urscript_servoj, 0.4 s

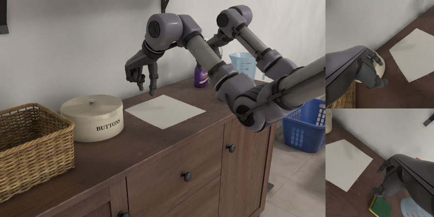R joints 43 -16 83 -16 -89 1, 658 -159 147, 0 0 -100, 100 1 0, 29, tips 15 16 125, 23 76 126, 5 44 74, -11 41 66, -27 37 60. L joints 43 -16 83 -16 -89 2, 658 159 147, 0 0 -100, -100 0 0, 26, tips 15 -18 125, 23 -75 126, 5 -44 74, -11 -40 66, -27 -37 59. Torso joints 382. Base. Camera -19 726 449, 67 -63 -39, -69 -72 -2
servoj([0.7448, -0.2763, 1.4567, -0.2727, -1.5576, 0.0238]) # right
rq_move(179) # right
set_thumb([0.015, 0.016, 0.125]) # right
set_index([0.023, 0.076, 0.126]) # right
set_middle([0.005, 0.044, 0.074]) # right
set_ring([-0.011, 0.041, 0.066]) # right
set_little([-0.027, 0.037, 0.060]) # right
servoj([0.7480, -0.2759, 1.4504, -0.2751, -1.5599, 0.0324]) # left
rq_move(185) # left
set_thumb([0.015, -0.018, 0.125]) # left
set_index([0.023, -0.075, 0.126]) # left
set_middle([0.005, -0.044, 0.074]) # left
set_ring([-0.011, -0.040, 0.066]) # left
set_little([-0.027, -0.037, 0.059]) # left
set_torso([0.382])
set_base([0.000, 0.000, 0.0000])

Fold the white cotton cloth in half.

servoj([0.8575, -0.2980, 1.0750, -0.3002, -1.3067, 0.1385]) # right
rq_move(178) # right
set_thumb([0.014, 0.016, 0.124]) # right
set_middle([0.005, 0.044, 0.075]) # right
set_little([-0.027, 0.038, 0.060]) # right
servoj([0.8643, -0.2961, 1.0647, -0.2997, -1.3049, 0.1471]) # left
rq_move(186) # left
set_index([0.023, -0.074, 0.126]) # left
set_middle([0.005, -0.044, 0.075]) # left
set_ring([-0.011, -0.039, 0.066]) # left
set_little([-0.027, -0.038, 0.059]) # left
